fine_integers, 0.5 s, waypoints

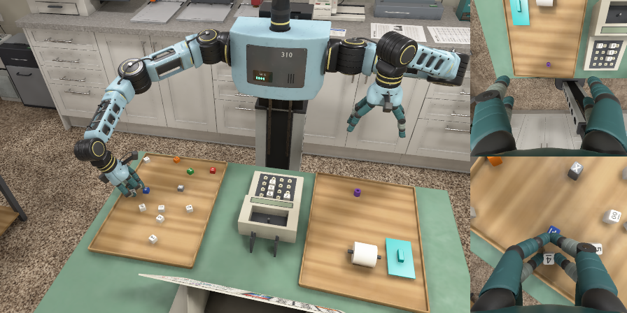R 474 -401 30, -25 34 -91, 80 60 0, 0, tips 19 -3 130, 19 7 131, -19 15 130, -19 -15 130. L 357 312 300, 0 0 -100, 0 -100 0, 112, tips 19 66 131, 19 -66 131, -19 -66 131, -19 66 131. Base. Camera 1225 159 909, -73 -20 -66, -24 97 -4
47363,-40120,3033,-12216,-24509,-2701,0,1860,-341,13031,1857,737,13069,-1857,1527,13041,-1857,-1516,13037,35704,31224,30039,31407,0,-31,11170,1857,6611,13104,1857,-6609,13104,-1857,-6607,13104,-1857,6614,13101,0,0,0

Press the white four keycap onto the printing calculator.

47231,-39541,7863,-11479,-24825,-2533,18,1860,598,12542,1857,-737,12303,-1857,27,12466,-1857,-47,12440,35699,31241,30035,31400,0,-35,11170,1857,6611,13104,1857,-6609,13104,-1857,-6607,13104,-1857,6614,13101,8,12,-1
